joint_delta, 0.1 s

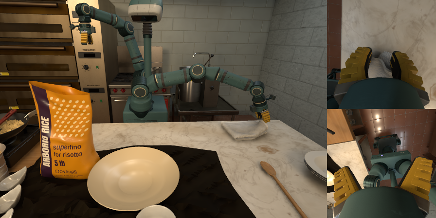R joints -44 19 6 77 -15 100 49, 390 48 448, 0 0 -100, 0 -100 0, 87. L joints 2 -69 -124 42 -46 56 34, -664 379 62, -38 0 -92, 0 100 0, 38. Torso joints 128. Camera 5 1302 490, -8 -93 -36, -100 8 2

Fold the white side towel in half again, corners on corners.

R500500500500500500501500 L535491522496525554451498
